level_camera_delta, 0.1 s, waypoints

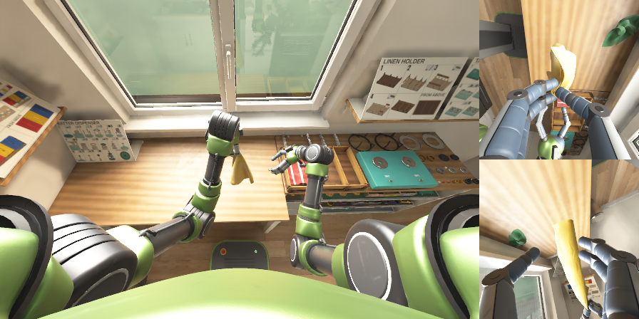R 165 678 393, -66 75 -1, -23 -21 -95, 59, tips 0 -39 146, 12 37 147, -12 38 147. L -15 560 395, 13 99 0, -1 0 100, 0, tips 0 3 142, 12 -10 148, -12 -10 147. Base. Head 0 58. Camera 1779, 0 85 53, 100 0 0

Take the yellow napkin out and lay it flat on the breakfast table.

R472515484500500508501t500500500i500500500m500500500 L468502487500499499501t500498499i500502499m500502499 B500500500 E501500
